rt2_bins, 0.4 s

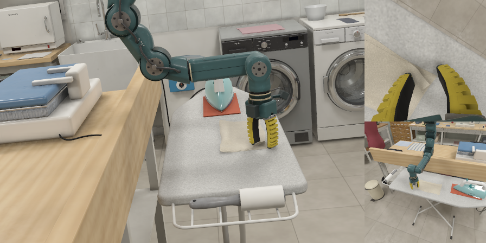R 336 -58 889, 0 0 -100, 70 -71 0, 45. Base. Camera 210 -1580 1454, -7 95 -30, 99 3 -12

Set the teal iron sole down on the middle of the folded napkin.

0 139 118 145 128 128 128 132 128 128 128
